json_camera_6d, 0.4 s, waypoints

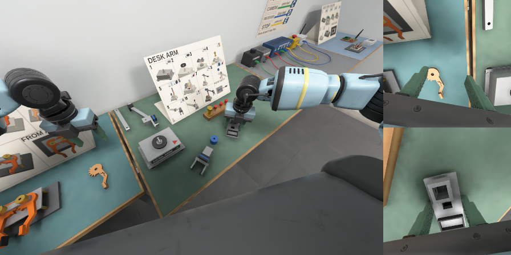R 193 -3 595, 0 62 79, 97 20 -16, 52. L -344 44 442, 0 62 78, 97 -20 16, 70. Base. Head -14 52. Camera 485, 0 -62 -79
{"right": {"position": [0.193, -0.003, 0.595], "rotation": [0.260, -0.761, 0.594, 0.966, 0.203, -0.162], "gripper": 0.052}, "left": {"position": [-0.344, 0.044, 0.442], "rotation": [-0.259, -0.755, 0.603, 0.966, -0.203, 0.160], "gripper": 0.070}, "base": [0.000, 0.000, 0.000], "head": [-0.244, 0.904]}

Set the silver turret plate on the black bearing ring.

{"right": {"position": [0.140, -0.019, 0.550], "rotation": [0.362, -0.735, 0.573, 0.932, 0.285, -0.224], "gripper": 0.042}, "left": {"position": [-0.344, 0.045, 0.441], "rotation": [-0.259, -0.756, 0.602, 0.966, -0.201, 0.163], "gripper": 0.070}, "base": [0.000, 0.000, 0.000], "head": [-0.244, 0.904]}
